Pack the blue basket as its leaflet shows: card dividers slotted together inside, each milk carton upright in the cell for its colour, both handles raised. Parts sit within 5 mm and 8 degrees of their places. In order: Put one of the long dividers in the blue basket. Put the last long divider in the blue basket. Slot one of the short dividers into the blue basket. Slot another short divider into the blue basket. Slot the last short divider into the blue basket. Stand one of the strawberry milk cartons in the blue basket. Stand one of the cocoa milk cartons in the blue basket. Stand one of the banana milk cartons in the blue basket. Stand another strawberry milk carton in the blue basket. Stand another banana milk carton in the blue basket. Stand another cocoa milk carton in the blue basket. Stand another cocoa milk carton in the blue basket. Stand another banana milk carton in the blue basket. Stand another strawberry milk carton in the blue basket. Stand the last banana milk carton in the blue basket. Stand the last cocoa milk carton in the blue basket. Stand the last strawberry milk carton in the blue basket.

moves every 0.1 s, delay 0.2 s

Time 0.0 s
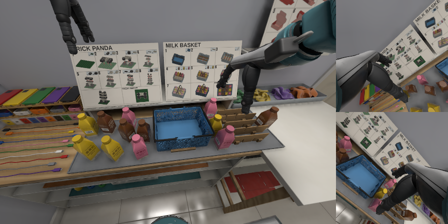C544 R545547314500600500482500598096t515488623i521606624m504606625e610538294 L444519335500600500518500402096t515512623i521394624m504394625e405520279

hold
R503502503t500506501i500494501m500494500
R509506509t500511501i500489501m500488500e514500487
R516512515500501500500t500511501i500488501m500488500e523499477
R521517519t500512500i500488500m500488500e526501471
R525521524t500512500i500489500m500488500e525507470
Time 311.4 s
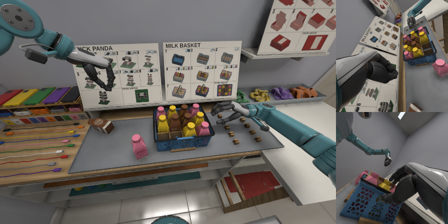C544 R558596339417555490445418514044t515517624i521576626m504576625e616576276 L447556339500600500422500437000t515454623i522448625m505451625e389531270

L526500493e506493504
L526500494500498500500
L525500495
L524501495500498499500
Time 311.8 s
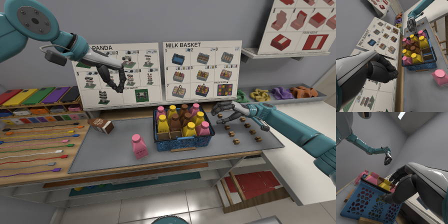C544 R558596339417554490445418514044t515517624i521576626m504576625e616575276 L458556336500600500424500435000t515453623i523449625m505451624e391529272

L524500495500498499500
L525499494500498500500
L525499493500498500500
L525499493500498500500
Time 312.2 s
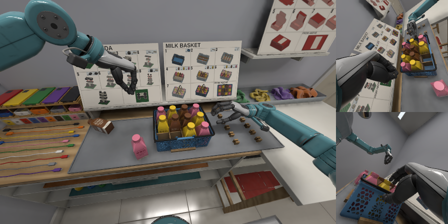C544 R558596339417555490445418514044t515517624i521576626m504576625e616575276 L468557334501600500426500433000t515453623i523449625m505451624e395528275

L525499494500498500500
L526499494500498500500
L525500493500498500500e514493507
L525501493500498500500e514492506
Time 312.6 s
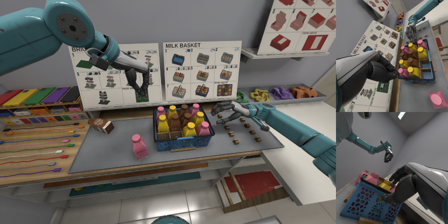C544 R558596339417555490445418514044t515517624i521576626m504576625e616576276 L479556331500600500428500431000t515453623i523449625m505451624e401526279

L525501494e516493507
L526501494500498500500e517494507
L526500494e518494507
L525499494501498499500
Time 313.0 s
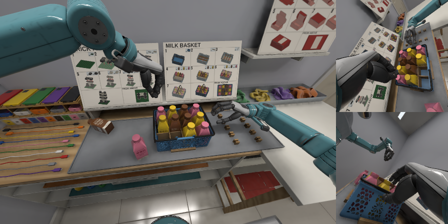C544 R558596339417554490445418514044t515517624i521576626m504576625e616575276 L490556328500600500430500429000t515453623i523449625m505451624e408522282

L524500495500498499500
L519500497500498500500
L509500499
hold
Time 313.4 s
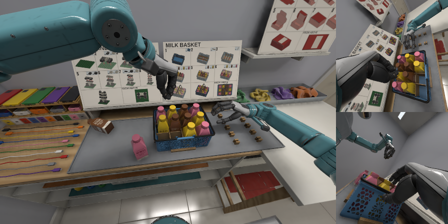C544 R558596339417554490445418514044t515517624i521576626m504576625e616575276 L499556326501600500432500427000t515453623i523449625m505451624e415520284

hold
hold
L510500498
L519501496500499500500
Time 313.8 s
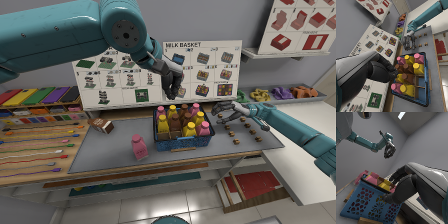C544 R558596339417555490445418514044t515517624i521576626m504576625e616575276 L503556325500600500433500426000t515453623i523449625m505451624e418519285

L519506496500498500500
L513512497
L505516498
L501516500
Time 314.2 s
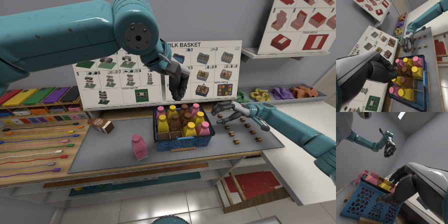C544 R558596339417554490445418514044t515517624i521576626m504576625e616575276 L508557324500600500434500425000t515453623i523449625m505451624e422519286

L499514500
L499511500
hold
hold
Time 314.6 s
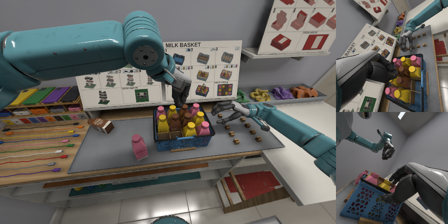C544 R558596339417554490445418514044t515517624i521576626m504576625e616575276 L510563324500600500434500425000t515453623i523449625m505451624e423522287

L500500500
hold
L499500500t504476488i497518491m500507496
L492501501500499500500t502491495i498506497m499497500
L484503503500498500500t500521503i500482502m499479503e485499495
L474505505501497500500t501535503i501468501m499459503
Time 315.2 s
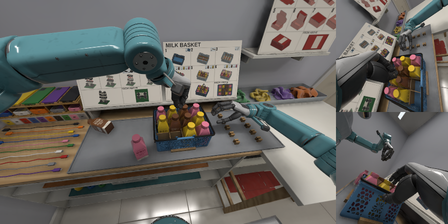C544 R558596339417554490445418514044t515517624i521576626m504576625e616575276 L510565324500600500434500425000t515453623i522448625m505451624e422523287

L465505507501496499500t501539502m500466501
L456508507501495499500t500528499i499480498m500481498
L451509506501494499500i499489498m500493497
L451509506501494500500i499494499m500497499
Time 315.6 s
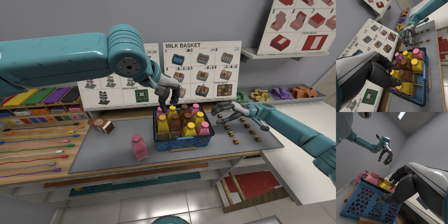C544 R558596339417554490445418514044t515517624i521576626m504576625e616576276 L499567326501600501437502422048t516482626i522421627m504417628e413524285

L452508508501494500500e466506479
L452508510501494500500e469506478
L451508509501494499500e471508477
L451508508501494499500
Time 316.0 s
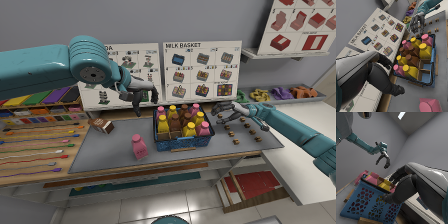C544 R558596339417554490445418514044t515517624i521576626m504576625e616575276 L479570329502600503444504417071t515496624i521411626m504410625e398528277

L451509507501494500500
L452508507501494500500
L452507508501494500500
L451508508501494500500
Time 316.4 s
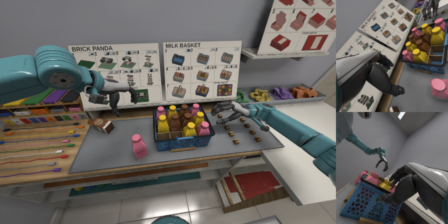C544 R558596339417554490445418514044t515517624i521576626m504576625e616575276 L458574333503600505452506412071t515496624i521410626m504410625e385532267

L451509508501494500500e484505477
L455509508501494499500e487504479
L459510508501494499500
L465520508501496500500
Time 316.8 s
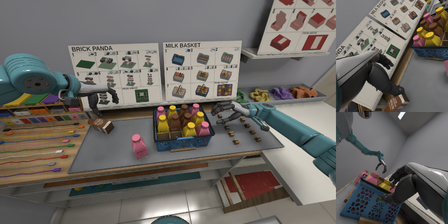C544 R558596339417554490445418514044t515517624i521576626m504576625e616575276 L437578336503600507460507409071t515496624i521410626m504410625e377536256

L473531509501498500500
L481540510
L487545509
L491542507
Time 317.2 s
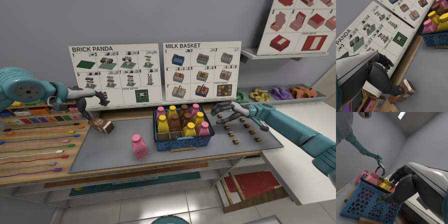C544 R558597340417555490445418514044t515517624i521576626m504576625e616576276 L422586340504600508465509407071t515496624i521410626m504410625e374541251

L492536507e503510505
L494527506
L496519504
L499511502
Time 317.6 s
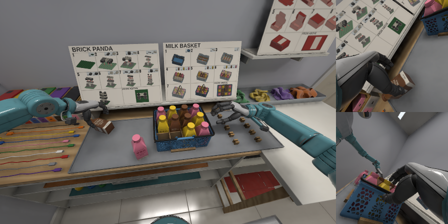C544 R558597339417555490445418514044t515517624i521576626m504576625e616576276 L418604343504600508465509407071t515496624i521410626m504410625e375547253

hold
hold
hold
L500503500
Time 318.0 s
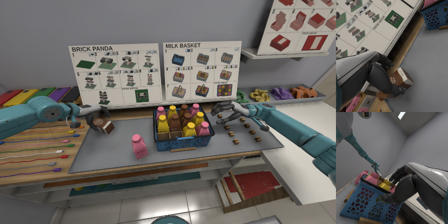C544 R558597339417555490445418514044t515517624i521576626m504576625e616576276 L417609345504600509466509407071t515496624i521410626m504410625e376549254

L500508500
L501514501
L501518503500499500500
L501518503
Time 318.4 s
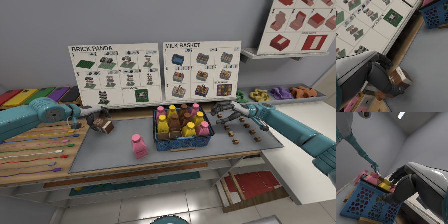C544 R558597339417555490445418514044t515517624i521576626m504576625e616576276 L417611344504600509466509407071t515496624i521410626m504410625e376549254

L501517503
L501513502
L500510501
hold
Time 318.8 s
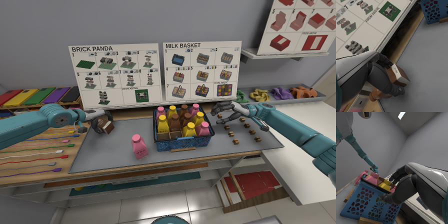C544 R558597339417555490445418514044t515517624i521576626m504576625e616576276 L417618346504600508466509406071t515496624i521410626m504410625e378553256

hold
hold
Lt500494500i500505500m500506500
L500500500t500488500i500510500m500511500
Lt500488500i500511500m500512500
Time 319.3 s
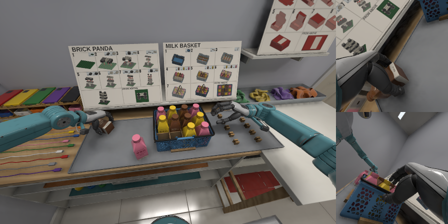C544 R558597339417554490445418514044t515517624i521576626m504576625e616576276 L417620346504600509466509406071t515496624i521411626m504410625e378554256

Lt500489500i500511500m500512500
Lt500495500i500511500m500510500
Lt500492499i500505499m500502499
Lt501479496i500510498m500504498
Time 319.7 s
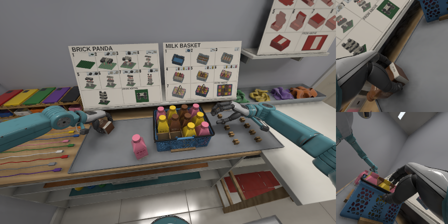C544 R558597339417554490445418514044t515517624i521576626m504576625e616576276 L417620346504600509466509406049t515486625i521421626m504422626e378554256

Lt503469493i499515496m500507497
hold
Lt503469492i499520495m500513497
hold
hold
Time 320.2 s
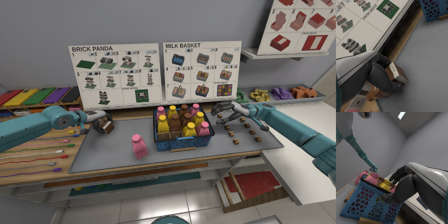C544 R558597339417554490445418514044t515517624i521576626m504576625e616576276 L417620346503600508466509406047t515484624i521423625m504422625e378554256

L502500496t502469492i500520496
L503500491
L504501486
L506500483
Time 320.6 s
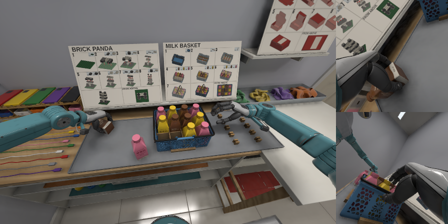C544 R558597339417554490445418514044t515517624i521576626m504576625e616576276 L417620345503600509466509406046t515484624i521423625m504423625e378554256

L508500479
L509499478
L509500480
L508500483
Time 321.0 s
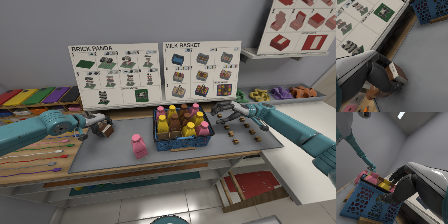C544 R558597339417554490445418514044t515517624i521576626m504576625e616576276 L420620339503600509466509406046t514484624i521423625m504422625e375554251

L505500487
L503501491t505469492
L502501495e498497499
hold
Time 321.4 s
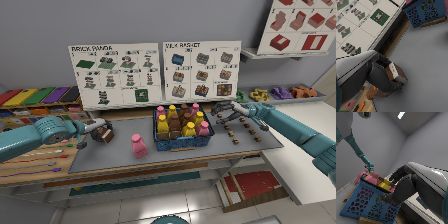C544 R558597339417554490445418514044t515517624i521576626m504576625e616576276 L423620331503600509466509406046t514484624i521423625m504423625e373554247

hold
hold
Lt504476495i499515497m500510498
Lt501492499i500505499m500503499
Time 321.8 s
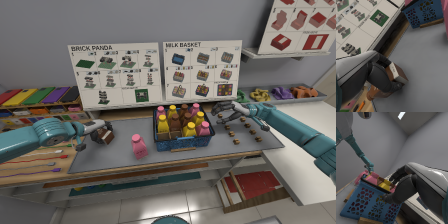C544 R558596339417554490445418514044t515517624i521576626m504576625e616575276 L423619330503600509466509406046t514484624i521423625m504422625e373553246

Lt500501500i500499500m500499500
Lt500501500i500499500m500499500
Lt500502500i500499500m500499500
Lt500502500i500498500m500498500
Lt501506500i500495500m500495500
Lt501510500i500489500m500490500
Lt501507500i500493500m500493500
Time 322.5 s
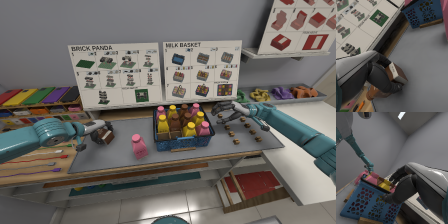C544 R558596339417554490445418514044t515517624i521576626m504576625e616575276 L423620330504600509466509406052t514487624i521420625m504420626e373553246

hold
L499500500
L498500501498500498500
L496500502497500496500
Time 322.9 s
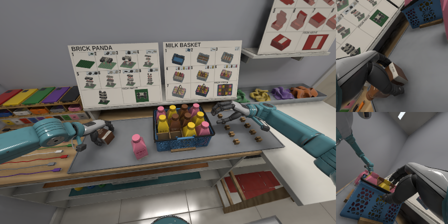C544 R558596339417554490445418514044t515517624i521576626m504576625e616575276 L423620330504600509466509406068t515495624i521412625m504412626e373553246

L494500503496500494500
L491501503495501492500
L489501504494501490500
L489501505493501489500
